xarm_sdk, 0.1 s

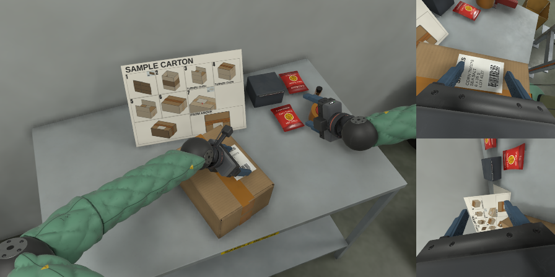R 747 -200 270, 88 4 -47, -47 -2 -88, 80. L 729 40 158, 12 -69 -71, -99 -17 0, 91. Base. Camera 184 385 1110, 55 -25 -80, -39 -92 2
right.set_servo_cartesian([747.3, -200.4, 270.1, -118.2, 0.0, -87.2])
right.set_gripper_position(621)
left.set_servo_cartesian([729.1, 40.2, 157.9, 179.8, -44.5, -79.9])
left.set_gripper_position(704)
base.move(0.0, 0.0, 0.0)

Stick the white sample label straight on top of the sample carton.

right.set_servo_cartesian([747.0, -200.5, 270.1, -118.2, 0.0, -87.2])
left.set_servo_cartesian([733.2, 33.8, 164.5, 179.8, -44.5, -79.9])
left.set_gripper_position(659)
